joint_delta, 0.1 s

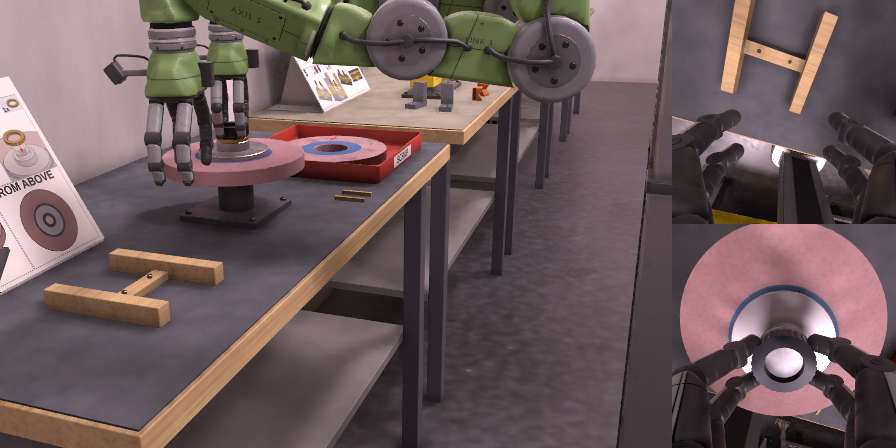R joints -20 35 49 20 132 131 -141, 621 1 157, 0 0 -100, 40 -92 0, 41, tips 19 -28 146, 18 29 146, -18 28 146, -18 -28 146. L joints 17 -5 91 27 118 150 -152, 514 327 180, 0 0 -100, 29 -96 0, 80, tips 18 48 147, 18 -48 147, -18 -48 147, -18 48 147. Torso joints 750. Base. Camera -48 1185 439, 35 -88 -33, -93 -37 -2

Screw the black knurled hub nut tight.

R499504491507497504538485t499525491i500464485m500466486r500535486 L500500500500500500500499t500500500i500501500m500500500r500499500 B500500500
